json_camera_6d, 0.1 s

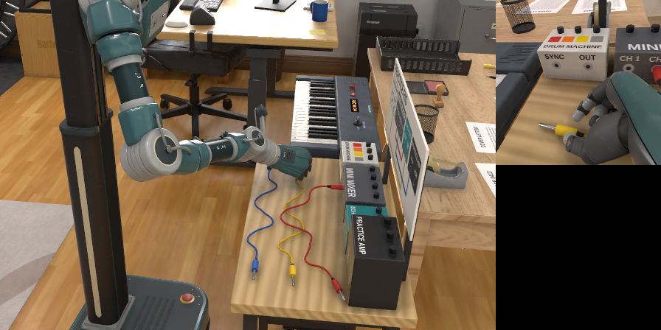R 137 3 1650, 17 32 93, 98 6 -20, 7, tips 16 32 124, 16 63 125, 7 44 73, -9 40 65, -21 39 59. Base. Camera 832, 2 -87 -49
{"arm": {"position": [0.137, 0.003, 1.650], "rotation": [0.117, -0.947, 0.299, 0.979, 0.059, -0.197], "gripper": 0.007, "thumb": [0.016, 0.032, 0.124], "index": [0.016, 0.063, 0.125], "middle": [0.007, 0.044, 0.073], "ring": [-0.009, 0.040, 0.065], "little": [-0.021, 0.039, 0.059]}, "base": [0.000, 0.000, 0.000]}

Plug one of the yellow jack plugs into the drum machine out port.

{"arm": {"position": [0.139, 0.012, 1.663], "rotation": [0.122, -0.946, 0.300, 0.977, 0.061, -0.205], "gripper": 0.009, "thumb": [0.015, 0.029, 0.125], "index": [0.015, 0.064, 0.126], "middle": [0.007, 0.043, 0.074], "ring": [-0.009, 0.040, 0.066], "little": [-0.021, 0.039, 0.060]}, "base": [0.000, 0.000, 0.000]}
